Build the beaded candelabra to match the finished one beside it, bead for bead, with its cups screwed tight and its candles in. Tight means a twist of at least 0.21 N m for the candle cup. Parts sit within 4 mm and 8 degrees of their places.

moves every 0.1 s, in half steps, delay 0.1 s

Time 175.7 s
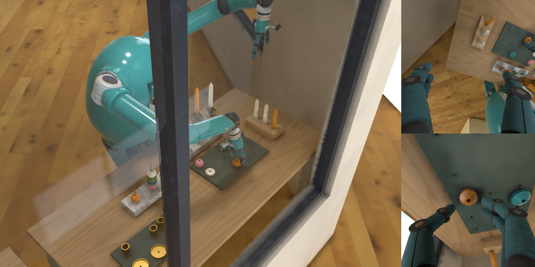C542 R544847589517598511447500585048t500467646i512533647m488532647e473774542 L570765684500600500456500410126t500575645i512426647m488426647e531740738

hold
hold
R500504500
R500510500
R498516499
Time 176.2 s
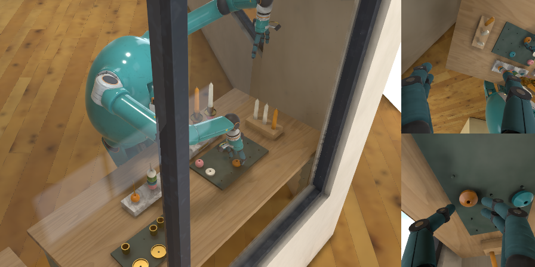C542 R544849589517598511447500585048t500467646i512533647m488532647e473775543 L570765684500600500456500410126t500575645i512426647m488426647e531740738

R498522499
R500524500
R500524500
R500518500
R500510500
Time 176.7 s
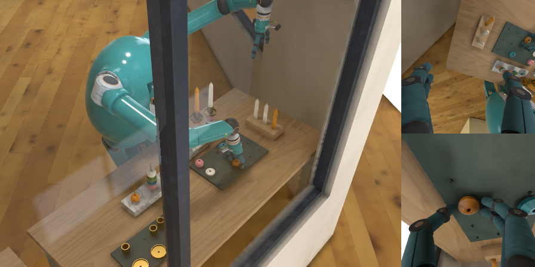C542 R544855589517598511447500585048t500467646i512533647m488532647e473778543 L570765684500600500456500410126t500575645i512426647m488426647e531740738

R500504500
Ri500499500
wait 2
Rt500506500i500495500m500495500
hold
R500502500498500499500i500495500m500495500
